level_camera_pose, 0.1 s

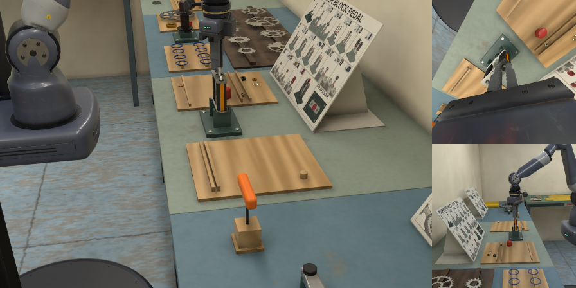R -5 451 1265, 0 100 0, 36 0 93, 12. Base. Camera 1456, -1 47 88, 100 2 0
R499613566500600500536500593012 B500500500

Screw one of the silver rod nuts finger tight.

R499613566500600500536500593008
